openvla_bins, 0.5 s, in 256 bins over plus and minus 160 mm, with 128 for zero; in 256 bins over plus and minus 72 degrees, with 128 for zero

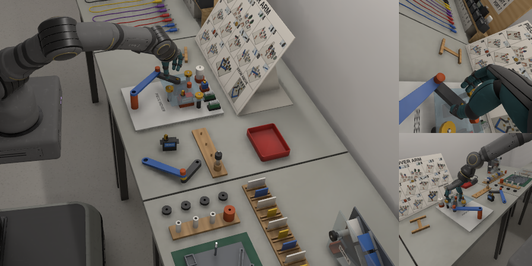R -87 -191 1671, -4 70 71, 45 -62 64, 37, tips 13 14 104, 18 64 105, 4 64 105. Camera 1134, 4 -71 -71

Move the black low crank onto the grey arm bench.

128 135 134 128 128 128 116 128 128 128 128 128 128 128 128 128
